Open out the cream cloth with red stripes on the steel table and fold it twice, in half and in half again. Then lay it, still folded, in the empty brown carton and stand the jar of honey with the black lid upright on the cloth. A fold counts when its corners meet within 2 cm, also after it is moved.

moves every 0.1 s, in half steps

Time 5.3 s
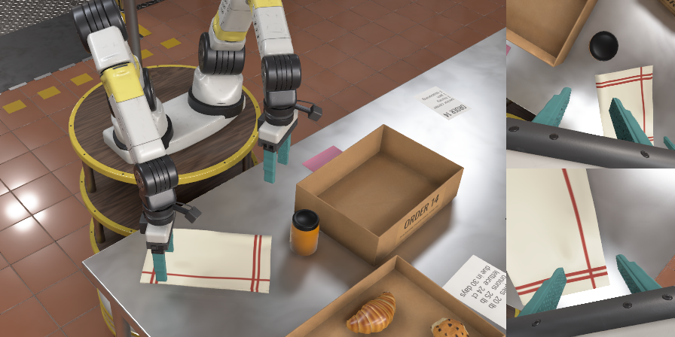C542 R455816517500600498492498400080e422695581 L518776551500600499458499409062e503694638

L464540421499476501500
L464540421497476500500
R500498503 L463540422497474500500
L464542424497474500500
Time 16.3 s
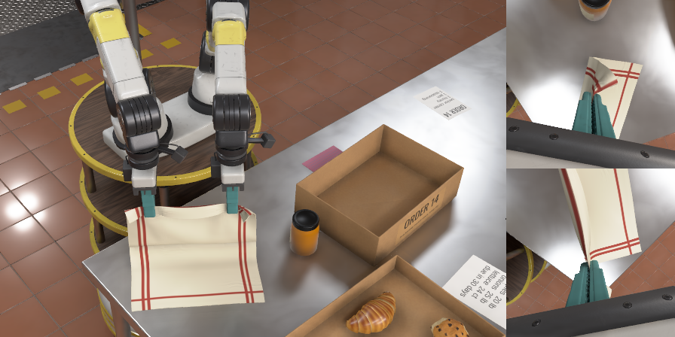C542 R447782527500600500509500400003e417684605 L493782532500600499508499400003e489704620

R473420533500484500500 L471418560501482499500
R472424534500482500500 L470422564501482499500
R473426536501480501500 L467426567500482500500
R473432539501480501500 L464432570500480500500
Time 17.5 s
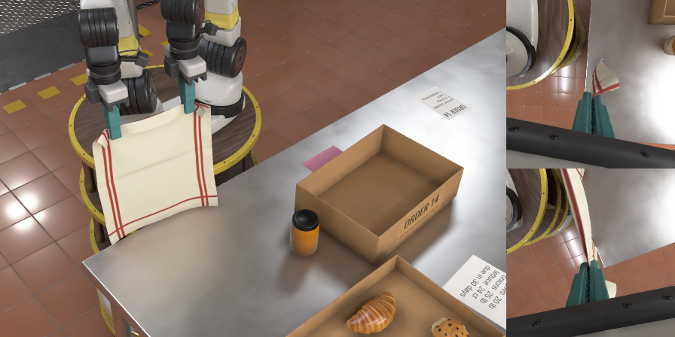C542 R428750554500600500556500417003e413679641 L466750580500600500556500417003e484681666

R473524547500476500500 L451522579500476500500
R485516531500484500500 L470516550500484500500
R495504513 L490504518
L499500501501500501500
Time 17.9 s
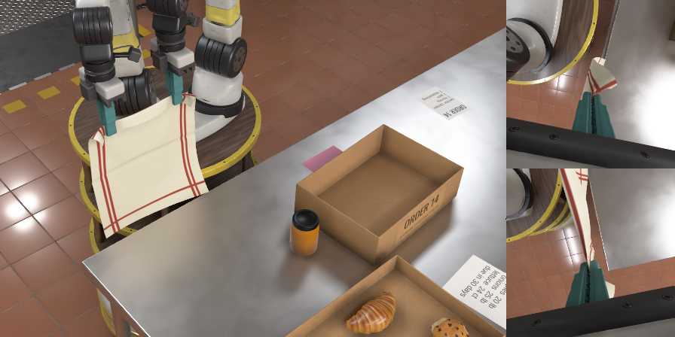C542 R424753560501600500565499424003e412680647 L459753591501600499565499424003e485679674

hold
hold
hold
hold
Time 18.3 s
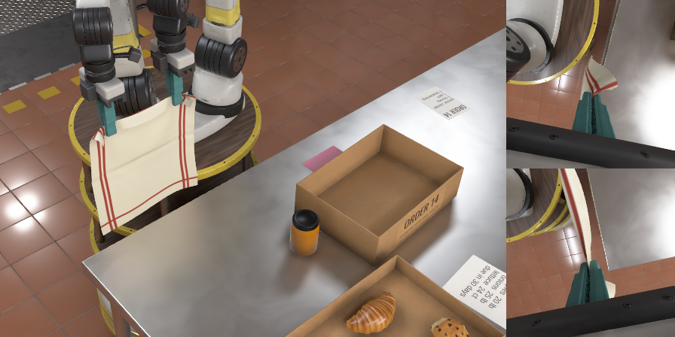C542 R424753560500600500565500424003e412680647 L459753590500600500565500424003e485679674

hold
hold
hold
hold
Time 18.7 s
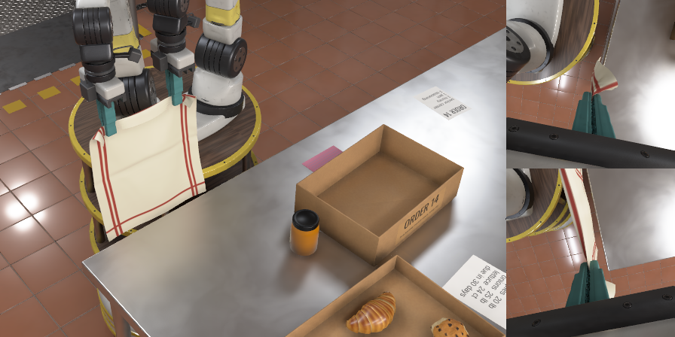C542 R424753560500600500565500424003e412680647 L459753590500600500565500424003e485679674

hold
hold
hold
hold
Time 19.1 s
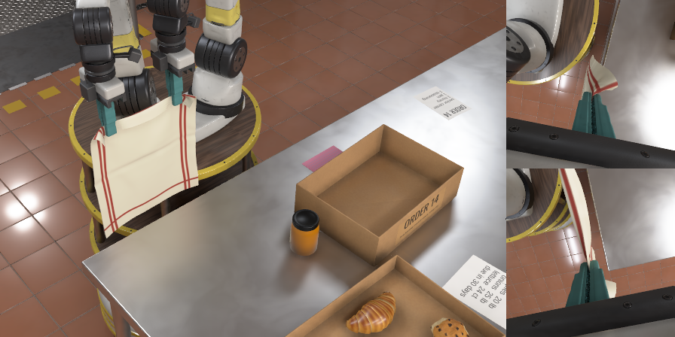C542 R424753560500600500565500424003e412680647 L459753590500600500565500424003e485679674

hold
hold
hold
hold
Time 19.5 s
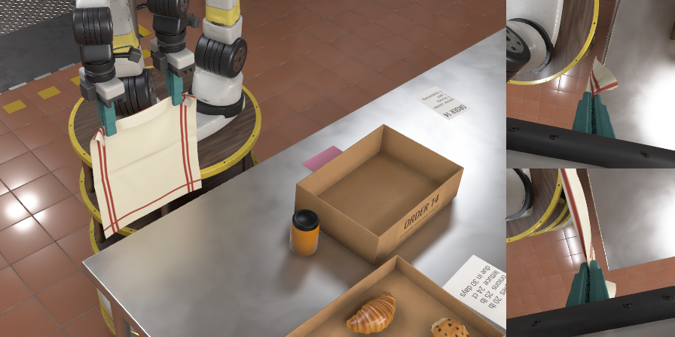C542 R424753560500600500565500424003e412680647 L459753590500600500565500424003e485679674

hold
hold
hold
hold
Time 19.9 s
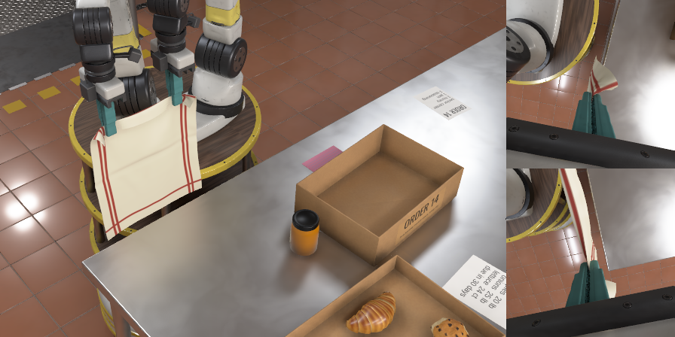C542 R424753560500600500565500424003e412680647 L459753590500600500565500424003e485679674

hold
hold
hold
hold
